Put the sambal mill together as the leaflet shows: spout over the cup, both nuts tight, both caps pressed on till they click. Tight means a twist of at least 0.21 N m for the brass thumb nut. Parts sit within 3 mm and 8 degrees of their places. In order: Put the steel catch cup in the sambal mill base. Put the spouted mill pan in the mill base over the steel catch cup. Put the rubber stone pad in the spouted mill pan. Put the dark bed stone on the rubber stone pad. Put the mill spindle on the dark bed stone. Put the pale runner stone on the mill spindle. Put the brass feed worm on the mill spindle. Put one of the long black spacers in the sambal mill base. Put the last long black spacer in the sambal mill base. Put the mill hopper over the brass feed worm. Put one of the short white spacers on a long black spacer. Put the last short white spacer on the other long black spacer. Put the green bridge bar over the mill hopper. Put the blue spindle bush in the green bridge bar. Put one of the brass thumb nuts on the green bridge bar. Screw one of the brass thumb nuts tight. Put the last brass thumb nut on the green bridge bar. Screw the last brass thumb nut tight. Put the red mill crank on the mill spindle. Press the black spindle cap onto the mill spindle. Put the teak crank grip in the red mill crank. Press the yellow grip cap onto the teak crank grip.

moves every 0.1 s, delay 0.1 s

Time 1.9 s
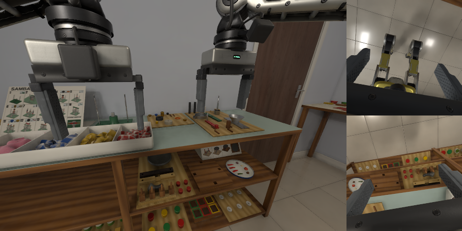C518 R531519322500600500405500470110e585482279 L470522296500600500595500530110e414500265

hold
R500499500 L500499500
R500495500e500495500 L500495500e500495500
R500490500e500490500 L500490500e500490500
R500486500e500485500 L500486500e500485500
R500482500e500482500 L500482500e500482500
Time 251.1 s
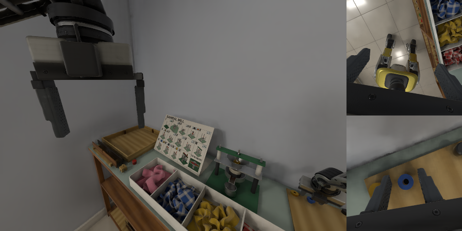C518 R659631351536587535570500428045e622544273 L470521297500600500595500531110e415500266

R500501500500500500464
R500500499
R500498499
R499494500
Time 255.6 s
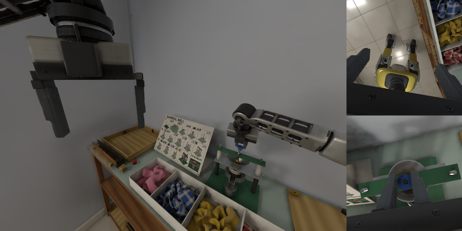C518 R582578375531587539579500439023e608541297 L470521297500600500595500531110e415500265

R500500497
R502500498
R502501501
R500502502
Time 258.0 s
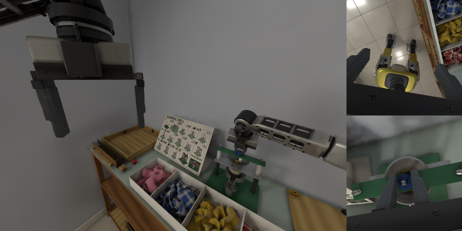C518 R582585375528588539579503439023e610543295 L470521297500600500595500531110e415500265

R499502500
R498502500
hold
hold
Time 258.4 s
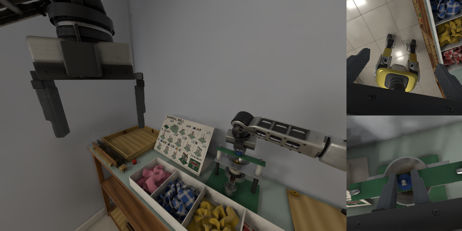C518 R581586375531587539579500439023e608544296 L470521297500600500595500531110e415500265

hold
R500503500
R500505500
hold
hold
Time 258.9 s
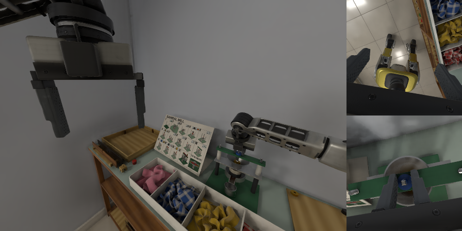C518 R581587375531587539579500439023e608544296 L470521297500600500595500530110e415500266

hold
R501502500500500500500
R501502500500500500517
hold
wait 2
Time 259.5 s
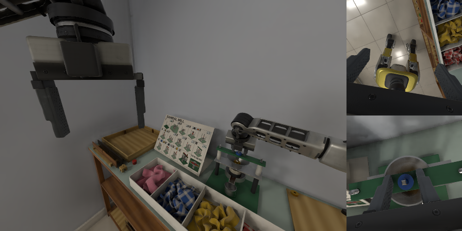C518 R581587375530587540579500439040e609544296 L470521297500600500595500530110e415500265

R501495499
R501484499
R508475499
R523473495
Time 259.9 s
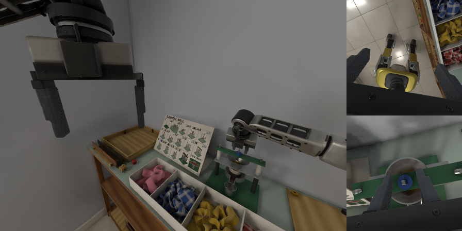C518 R582582375531587540579500439040e609543296 L470521297500600500595500531110e415500265

R537481491500500500506
R545497489
R547510489
R547517489
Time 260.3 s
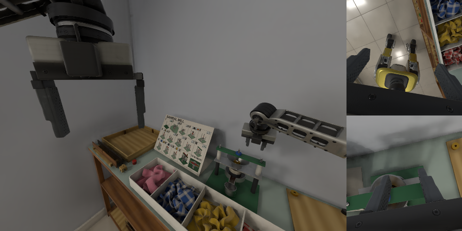C518 R599577371531587539579500439046e615541288 L470521297500600500595500530110e415500266

R547520488500501500500
R546522489
R544524489
R543526489
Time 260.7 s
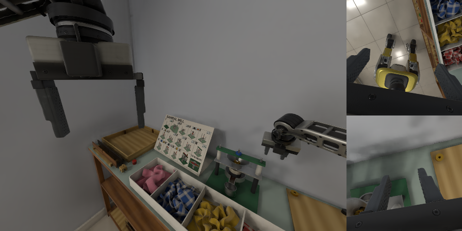C518 R619586366531587539578500438046e621541276 L470521297500600500595500530110e415500265

R540530490
R534536491
R529540492
R527539493
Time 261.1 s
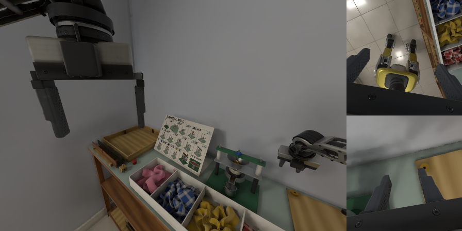C518 R636601362531587539578500438046e624541270 L470521297500600500595500531110e415500265

R523534494
R518527496
R513520496
R510514497
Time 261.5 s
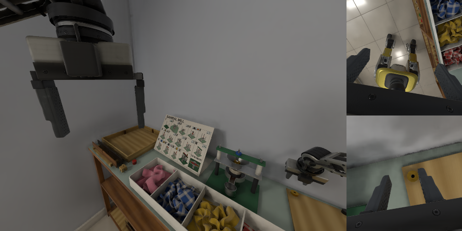C518 R646615360531587539578500438046e623542271 L470521297500600500595500531110e415500265

R506509498500501500500
hold
R501501500
hold
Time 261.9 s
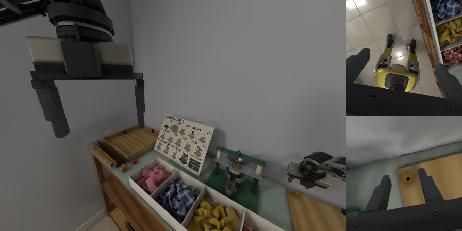C518 R648618359531587539578500437046e623542272 L470521297500600500595500531110e415500265

R500500500
R500506500
R501516500
R501523500
R501524500
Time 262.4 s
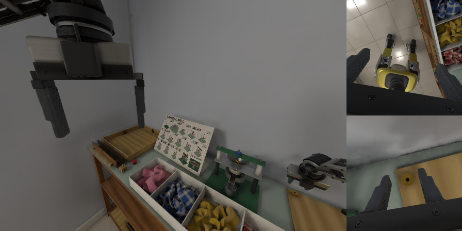C518 R648622359531587539578500437046e623543273 L470521297500600500595500531110e415500266

R500521500
R500516500
R500511500
R500508500
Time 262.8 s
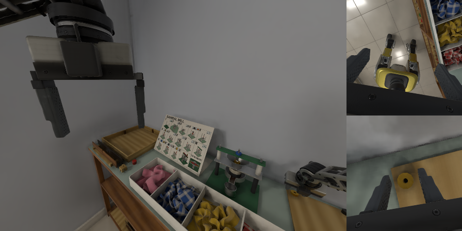C518 R648631359531587539578500437046e621546277 L470521297500600500595500530110e415500265

R500505500
R500502500
hold
hold
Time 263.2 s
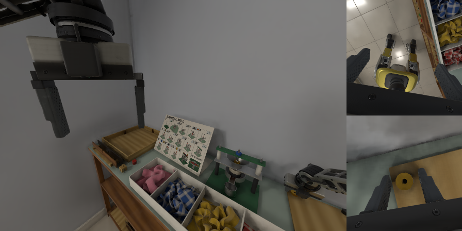C518 R648633359531587539578500437046e620547278 L470521297500600500595500530110e415500265

R500500500500500500460
R500500500500500500460
R500500500500500500460
R500500500500500500490
R500494500500500500490
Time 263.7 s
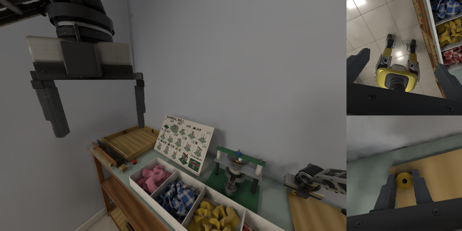C518 R648634359531587539578500437027e620547278 L470521297500600500595500531110e415500265

R501483500500500500490
R498470501
R491461502
R485457503
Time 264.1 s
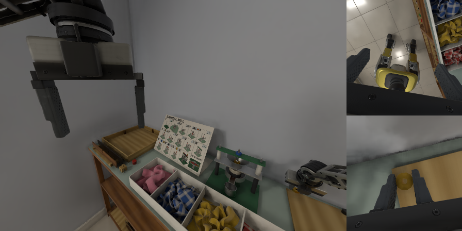C518 R648626359531587539578500437027e622545275 L470521297500600500595500531110e415500265

R480456505
R477456506500499500500
R475456507
R472458508
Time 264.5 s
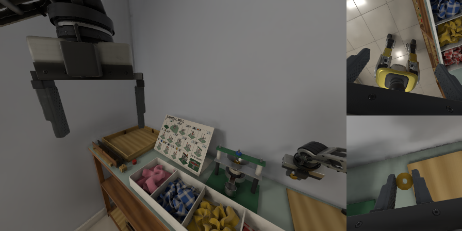C518 R640607361531587539578500438027e624541270 L470521297500600500595500531110e415500265

R467462509
R463466510
R461469510
R460471510
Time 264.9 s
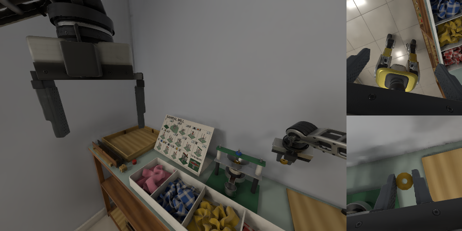C518 R625589365531587539578500438027e623541272 L470521297500600500595500531110e415500265

R459472511
R457476511
R454482512
R453488513e482500530
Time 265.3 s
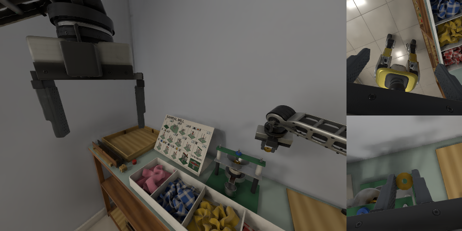C518 R607577369531587539578500438027e618542282 L470521297500600500595500531110e415500265

R451493512e481498529
R451496512500499500500
R451499513
R452503512
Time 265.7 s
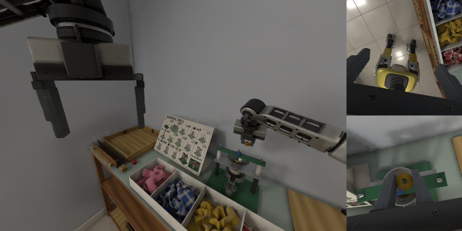C518 R585573374531587539579500438027e609542296 L470521297500600500595500531110e415500265

R454509511
R461511509
R469509507
R477506505
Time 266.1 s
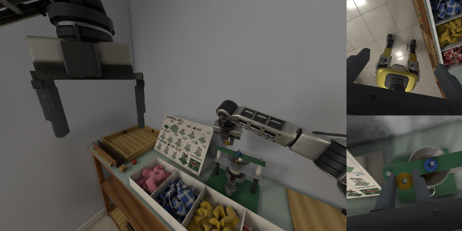C518 R565576379531587539579500439027e597544306 L470521297500600500595500530110e415500265

R484505504
R490503503
hold
hold
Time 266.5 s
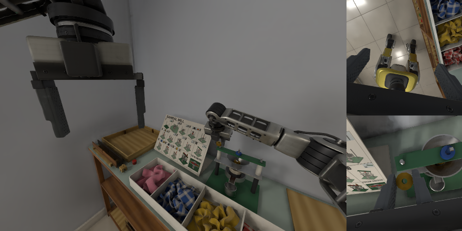C518 R558578381531587539579500439027e592545310 L470521297500600500595500530110e415500265

hold
hold
R506500508
R513500516
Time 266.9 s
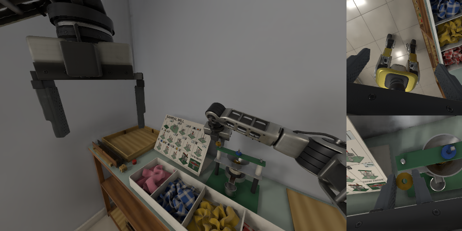C518 R557578381530587539579500439027e592545310 L470521297500600500595500530110e415500265

R514501516
R511502513
R506504508
R503506503
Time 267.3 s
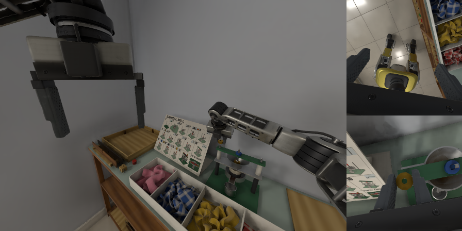C518 R563579387530587539579500439027e591545311 L470521297500600500595500531110e415500265

R501506501
R500505500
R500504500
R501502500
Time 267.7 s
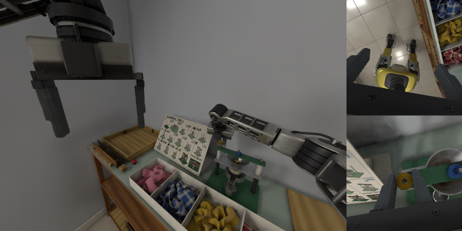C518 R563582388530587539579500439027e590546311 L470521297500600500595500531110e415500265

R500501501
hold
R499501499
hold
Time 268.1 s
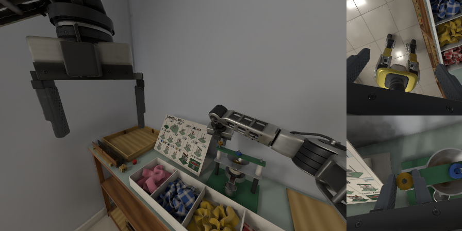C518 R563582389530587539579500439027e590546311 L470521297500600500595500531110e415500265

R501500499
R501500500
R500502501
R500503501
